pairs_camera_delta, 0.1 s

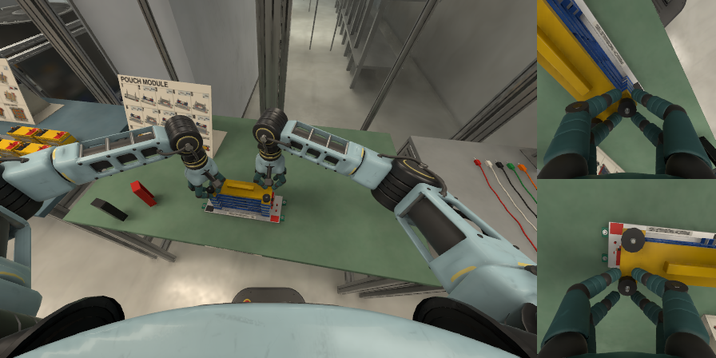R 5 9 592, 0 58 82, -100 -5 3, 12, tips 19 -14 131, 19 14 131, -19 14 131, -19 -17 132. L -186 33 574, 0 58 81, -71 58 -41, 11, tips 19 14 131, 19 -14 131, -19 -14 131, -19 14 131. Base. Head 0 54. Camera 624, 0 -58 -81

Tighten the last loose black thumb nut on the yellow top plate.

R: position x=+0 y=+0 z=+0 grip=+1 thumb thumb_x=+0 thumb_y=+0 thumb_z=+0 index index_x=+0 index_y=+0 index_z=+1 middle middle_x=+0 middle_y=+0 middle_z=+0 ring ring_x=+0 ring_y=+3 ring_z=+0 | L: position x=+0 y=+0 z=+0 rotation rx=+0.0 ry=+0.0 rz=-0.1 grip=+1 thumb thumb_x=+0 thumb_y=+0 thumb_z=+0 index index_x=+0 index_y=-1 index_z=+0 middle middle_x=+0 middle_y=+0 middle_z=+0 ring ring_x=+0 ring_y=+0 ring_z=+0 | base forward=+0 left=+0 turn_left=+0.0
